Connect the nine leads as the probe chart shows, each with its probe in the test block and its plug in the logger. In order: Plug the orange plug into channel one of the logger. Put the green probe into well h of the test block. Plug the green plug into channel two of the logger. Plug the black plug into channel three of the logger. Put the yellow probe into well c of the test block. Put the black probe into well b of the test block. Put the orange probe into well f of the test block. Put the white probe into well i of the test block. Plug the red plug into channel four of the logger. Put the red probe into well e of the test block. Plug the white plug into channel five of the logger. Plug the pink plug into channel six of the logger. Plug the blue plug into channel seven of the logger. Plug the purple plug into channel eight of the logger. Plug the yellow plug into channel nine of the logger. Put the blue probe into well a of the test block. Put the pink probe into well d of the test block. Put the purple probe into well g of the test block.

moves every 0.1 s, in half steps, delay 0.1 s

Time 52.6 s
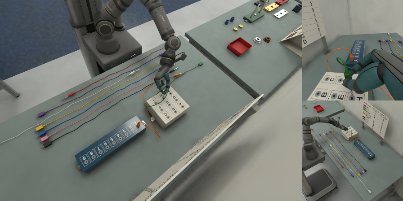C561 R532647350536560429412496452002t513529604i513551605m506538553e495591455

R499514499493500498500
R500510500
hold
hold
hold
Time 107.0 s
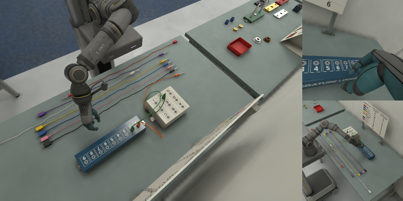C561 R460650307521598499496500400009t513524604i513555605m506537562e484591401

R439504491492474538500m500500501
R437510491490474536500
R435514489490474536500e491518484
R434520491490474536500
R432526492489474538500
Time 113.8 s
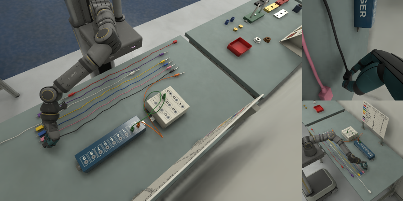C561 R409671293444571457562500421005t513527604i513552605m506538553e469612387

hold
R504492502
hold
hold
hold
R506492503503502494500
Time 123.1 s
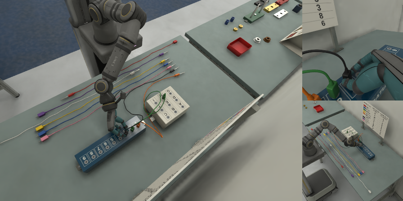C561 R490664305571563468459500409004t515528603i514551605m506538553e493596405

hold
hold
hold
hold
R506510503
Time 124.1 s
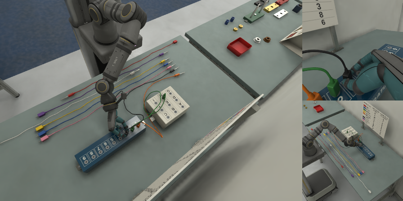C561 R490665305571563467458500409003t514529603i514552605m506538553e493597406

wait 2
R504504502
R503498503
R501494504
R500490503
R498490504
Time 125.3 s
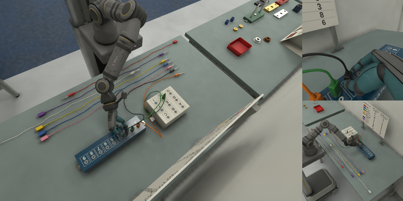C561 R490664305570563468458500409003t511529603i513552605m506538553e493595406

R497492503
R496490501
hold
Rt505524490i505472486
hold
hold
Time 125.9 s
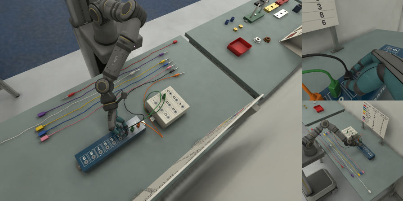C561 R490663305570564468459501409003t510529603i513552605m506538553e492595406

hold
R496498501
R497502500t505519493i504479491
R497504500t501507498i501492498
Rt499500500i500501500
R499502501t498499500i500501500
Rt499498500i500501500
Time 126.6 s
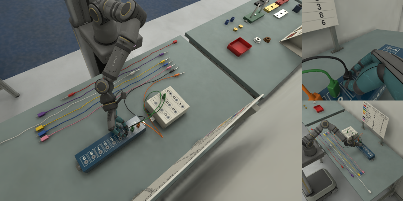C561 R490664305571563468459500409006t511527604i513554606m506538553e492595406

Ri500502500
Rt500494500i500504500m500500501
Rt501495500i500505499m500499504
Rt502496500i500502499m500500505
Rm499500505
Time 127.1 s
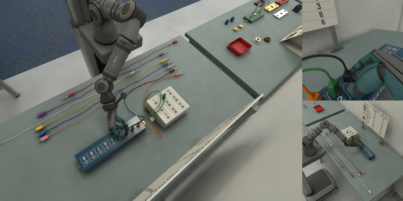C561 R490664305570563468459500409013t511522604i513558605m506537555e492595406

R497498500i500499500m499500505
R494492503m500499503e503500503
R486486505m500499503
R476476512
R467470514
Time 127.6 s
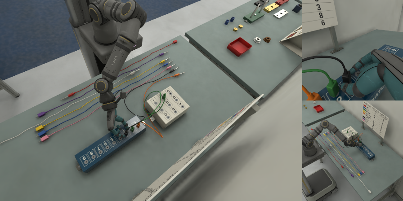C561 R489663306571563468459500409013t512521604i513558605m505537561e492595406

R467468514m500500501
R471474510
R481484506
hold
hold
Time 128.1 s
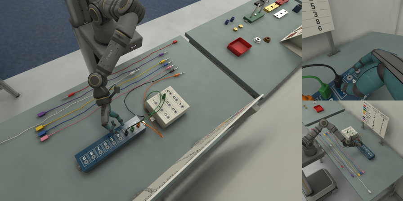C561 R483658308570563468458500409013t512521604i513558605m505536562e490590407

hold
R506496503501506501500
R514494509503512503500t501503500i501497500
R523492516504520504500t501501500i500499500e527484541
R532492522505526506500t500503500i500497500
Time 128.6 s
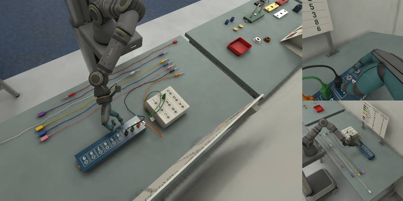C561 R485657309568564465454501411011t513523604i513556605m505536562e492589410

R535492522505530509500t501510498i501490498m500500498
R533494518505532509500t500499500i499500500m500501500
R532496514505532509500t500504499i500497499m500500499
R531500510507532507500t499496501i499504501m500500501
R534504498505528506500t500503500i500497500
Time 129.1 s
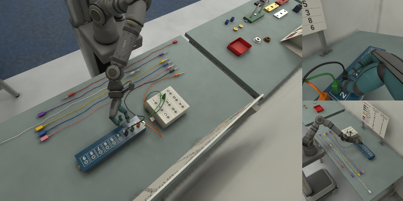C561 R491656312556569454436501423005t513526603i513552604m505537562e497585420

R534510487503522503500t501507498i501493498m500500498
R532510481501514501500t500498501i500502501m500500501
R525510482500510500500m500500501
R515506486
hold
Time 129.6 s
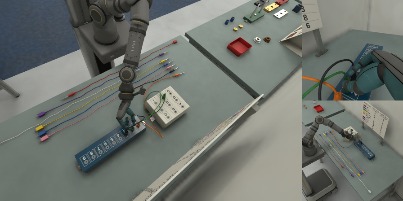C561 R497658310549571449427501431008t513525605i513554606m505537562e498586420

hold
R500498500
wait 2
R500502500t500503499i500497499
Rt501508498i501493498m500500499
Rt500505500i500495500m499500500
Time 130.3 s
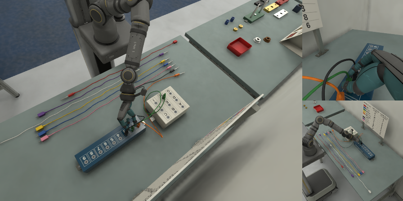C561 R497658310549571449427501431004t513527604i513551605m505537562e498587420

Rm499500500
Rt500501501i500498501m500500501
R499500499t500503500i501495500
Rt500505500i501495500
Rt500505500i501494499
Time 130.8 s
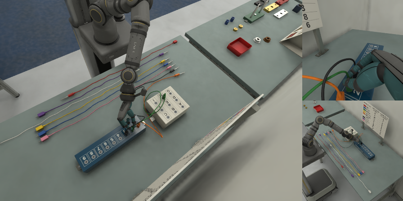C561 R497659309549571449427501431000t513531605i514547606m505537563e498587420

Rt500505498m500500499
Rt501512496i502487496m500500498
Rt501518493i503482492m500500497
Rt502519493i503481492m500500497
Rt501516494i502485493m500500497
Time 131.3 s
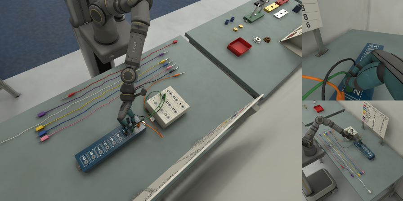C561 R497658309549571449427501431000t513533604i514543605m505537560e498587420

Rt501513495i502488495m500500497
Rt501513495i502488495
Rt501515494i502486494m500500497
hold
Ri503486493m500500498
R499504501m500500498
R499510501
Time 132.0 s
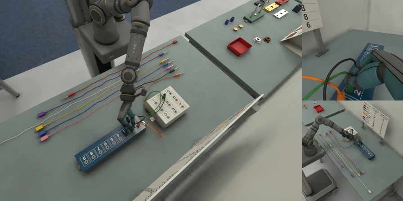C561 R497659309549571449427501431000t513535604i514541605m505537555e498587419

R499516501
R500520503t501515494m500501499
R500522503
hold
hold
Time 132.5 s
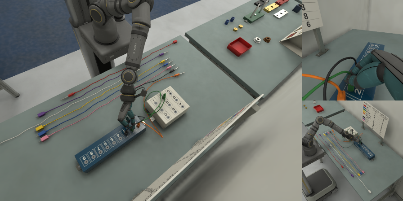C561 R497660309550570449427501431000t515537604i515538603m505538553e499589419

Ri502489495
hold
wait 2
R499508501
R500502503
R497496503
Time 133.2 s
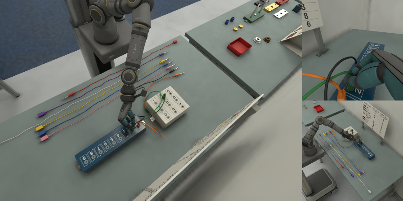C561 R497660309550570449427501431000t514535604i515538604m505538553e499588419

R496492504
R494492503t501509496i501494497m500500502
Rt500497499i499506500m500499506
Rt500489500i498514501
Rt499489501i497515501m500500505
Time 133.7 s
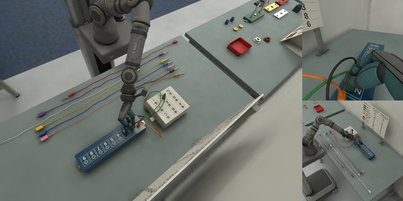C561 R497659309549571449427501431000t513534604i515543604m505537557e498587420

Rt499491501i497513501m500500502
Ri499505500m500500502
Rt500499500i500501500m500500502
R499500501i500498500
R493496504
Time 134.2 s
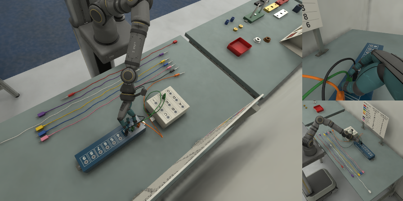C561 R497659310549571449427501431010t513524604i513556605m505537561e498587420

R485490511i500499500m500500501
R477482519
R469478526
R469480529e499482525
R474482525
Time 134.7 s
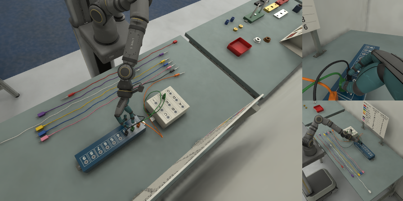C561 R493655314549571449427501431009t513524604i513555605m505537562e497584423

hold
R493494507
hold
hold
hold
R497490514503504503500
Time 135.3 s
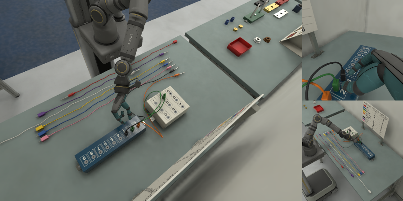C561 R491654316549571449427501431009t513524604i513555605m505537562e497582425

R493480534504510504500
R489464559508520506500
R489456579510526507500
R491450596512532508500
R498452606514534509500
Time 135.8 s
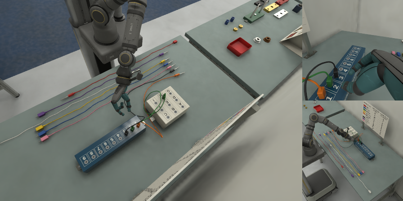C561 R489647327540575447419501441009t513524604i513555605m505537562e492573435

R505458611517538509500e441444577
R510466608517540509500
R516478602521540508500
R525488597525538507500
R531496592531536504500
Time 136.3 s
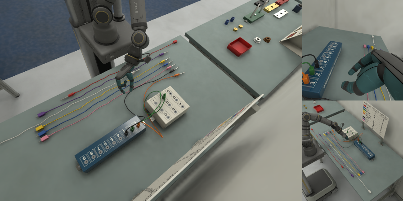C561 R490641349521583448406502465009t513524604i513555605m505537562e482564448

R534500589532534503500
R537504586534534501500
R538506585535534500500
R541510582535534500500
R542512581535534500500
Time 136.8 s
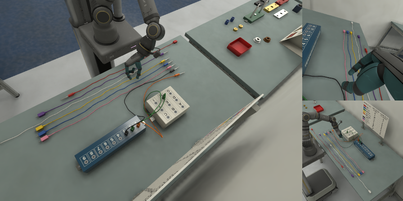C561 R497642367510593464401507489009t513524604i513555605m505537562e481563449

R545512578535534500500
R545512575535534500500
R548514572535534500500
R550516571535532500500
R550516568535532500500
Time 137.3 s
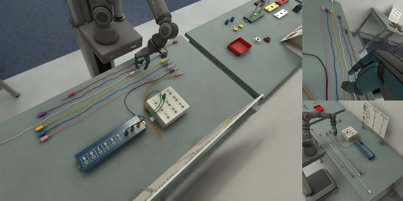C561 R506645383504599485401506514009t513524604i513555605m505537562e488568447

R549516567535534500500
R546514564534534498500
R545516560535534497500
R539518554536532491500
R535524549535530484500
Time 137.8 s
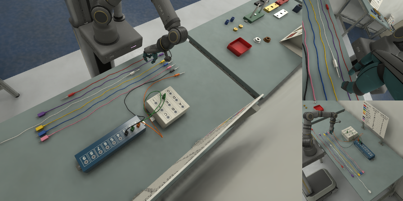C561 R516648397504600508407501537009t513524604i513555605m505537562e494573443

R528528548533528480500
R525532548532528478500
R522534547532528478500
R520538545532528478500
R523540542532528478500
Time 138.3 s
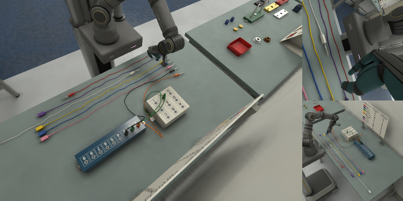C561 R522655408521594528416503555009t513524604i513555605m505537562e495574440

R523544539532528478500
R528550539532528478500
R533554541532528478500
R538560544531528477500
R541564544526528475500
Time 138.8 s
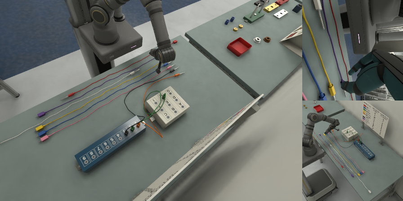C561 R528665417541581541429500570009t513524604i513555605m505537562e497578434

R538562538522524477500
R530552529518518481500
R519534518510512488500
hold
hold
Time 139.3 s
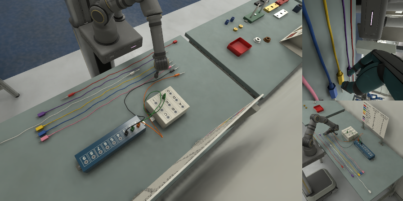C561 R535674423555571544438500578009t513524604i513555605m505537562e500583431

hold
hold
R503502509
R507506516
R508512514
R505518509
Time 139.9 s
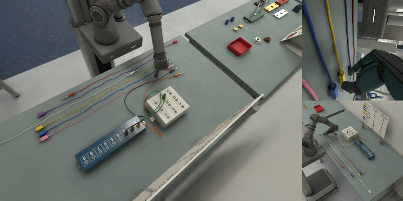C561 R536675425556571544438500579009t513524604i513555605m505537562e501583431

hold
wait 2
R499500499
hold
hold
R499508499
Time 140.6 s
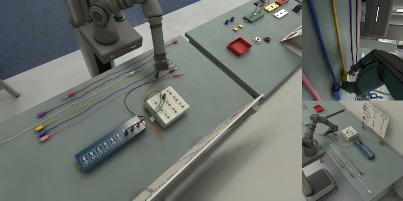C561 R536677425556571544438500579009t513524604i513555605m505537562e501584431

R497514497
R497514497
hold
hold
hold
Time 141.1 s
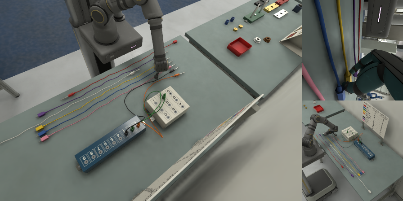C561 R536679425556570544438500579009t512524604i512555605m505537562e502586430

Rt501499500
Rt501501500i500499500
R500502500t501507498i501493498m500500499
Rt502513496i502487496m500500497
Rt502515495i503484494
Rm500500497
Ri502487496m500500497
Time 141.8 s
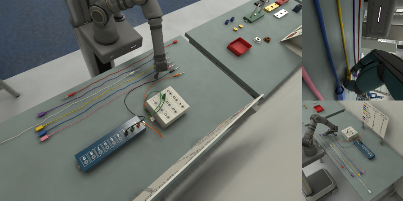C561 R536679425556570544438499579002t513530603i513552604m505537560e502586431

hold
Rm500500497
Rt501511496
hold
Rt501512496i502487495m500500498
hold
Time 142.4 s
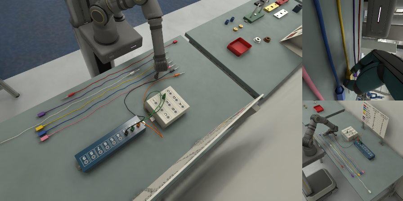C561 R536679425556570544438500579002t513530603i513551604m506537555e502585431

hold
R500494500i502487496m500501498
R499486499
R496472498
R493460496t501508498i501492498
